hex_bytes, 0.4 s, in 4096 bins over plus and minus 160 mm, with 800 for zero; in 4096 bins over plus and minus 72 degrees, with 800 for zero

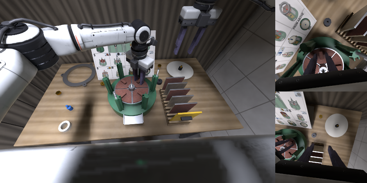R 228 268 427, 0 100 0, 100 0 7, 62. L 7 408 353, 0 100 0, 76 0 -65, 34. Base. Head -3 56. Camera 526, 0 83 56, 100 0 0

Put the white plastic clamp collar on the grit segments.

80080080080080080084C8007EC618800800800BAF800800800800800
